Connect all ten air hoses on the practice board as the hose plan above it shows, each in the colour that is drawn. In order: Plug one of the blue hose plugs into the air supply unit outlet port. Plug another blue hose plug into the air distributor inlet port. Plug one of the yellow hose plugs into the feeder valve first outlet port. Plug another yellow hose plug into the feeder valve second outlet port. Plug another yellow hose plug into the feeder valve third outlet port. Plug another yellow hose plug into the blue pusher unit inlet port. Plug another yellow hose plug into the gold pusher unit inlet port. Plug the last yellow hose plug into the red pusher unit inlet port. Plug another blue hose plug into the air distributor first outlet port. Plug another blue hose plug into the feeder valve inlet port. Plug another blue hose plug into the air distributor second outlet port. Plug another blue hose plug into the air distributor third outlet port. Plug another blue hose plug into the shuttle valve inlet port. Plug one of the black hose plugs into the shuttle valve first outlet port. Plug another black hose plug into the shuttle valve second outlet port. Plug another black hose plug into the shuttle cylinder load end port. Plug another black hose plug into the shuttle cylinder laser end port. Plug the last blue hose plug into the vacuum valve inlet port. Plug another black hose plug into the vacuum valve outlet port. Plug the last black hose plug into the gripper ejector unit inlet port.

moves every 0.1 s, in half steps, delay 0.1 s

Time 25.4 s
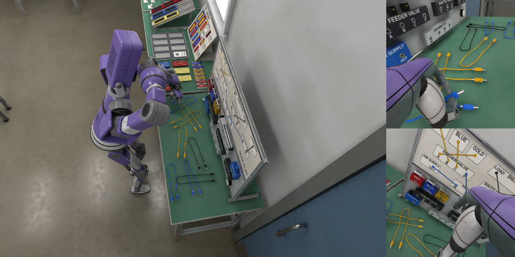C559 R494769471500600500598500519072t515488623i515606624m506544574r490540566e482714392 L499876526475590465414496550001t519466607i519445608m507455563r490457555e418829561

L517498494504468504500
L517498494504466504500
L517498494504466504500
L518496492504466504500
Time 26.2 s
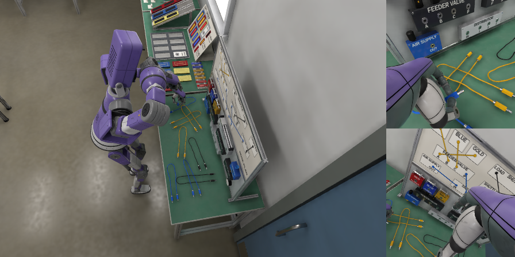C559 R494769471500600500598500519072t515488623i515606624m506544574r490540566e482714392 L508874523488591460401487501001t519466607i520445608m507455563r490457555e416833557

L520496494504466504500t502488494i501510493
L521496492504466504500i499511493
L520498494504466504500
L520496494503466506500t502487493i500512492
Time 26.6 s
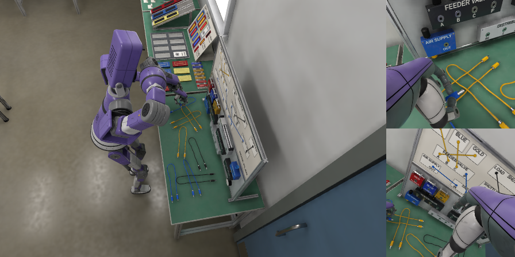C559 R494769471500600500598500519072t515488623i515606624m506544574r490540566e482714392 L512874522495592461405484475001t519466607i521445608m507455563r490457555e418838551

L520498494502466504500t502488494i500511493
L520500494500468503500
L518502495499468504500
L520504496496466504500i499511492
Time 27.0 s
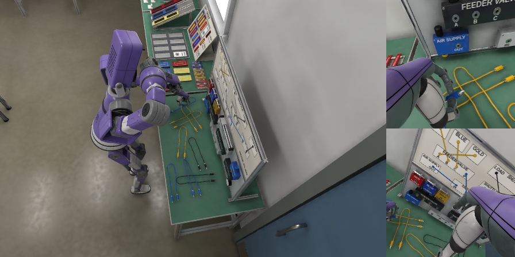C559 R494769471500600500598500519072t515488623i515606624m506544574r490540566e482714392 L516873521501592460413482454001t519466607i523445609m507455563r490457555e421841546

L521506495494466503500
L521506495494466503500i500511493
L521506495494468503500t502486493i502510494
L522506496494466503500t502488493i502509494
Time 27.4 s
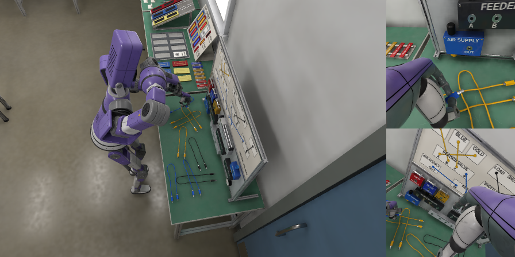C559 R494769471500600500598500519072t515488623i515606624m506544574r490540566e482714392 L521875520509590458428477434001t520466607i519445608m507455563r490457555e426845538

L521506498496466504500
L521504498494468503500i501510494
L522504496494466503500
L522506496493466505500
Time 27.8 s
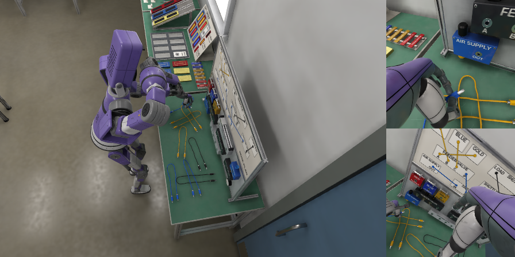C559 R494769471500600500598500519072t515488623i515606624m506544574r490540566e482714392 L527876519519588457450471418001t521466607i523445608m507455563r490457555e433848528

L522506496494466503500i498512492
L521508498494466503500e529498483
L522506496494466503500e531492499
L522504496494466503500i501510494e533490500
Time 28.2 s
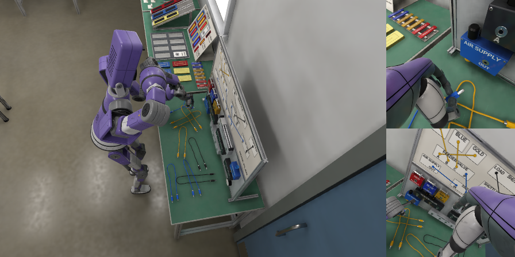C559 R494769471500600500598500519072t515488623i515606624m506544574r490540566e482714392 L532877518528587459473466410001t520466607i519446608m507455563r490457555e439848524

L522502496494466503500e534488499
L522504496493468505500e535488497
L522504496493468505500e535488497
L521504495494466503500e537486496
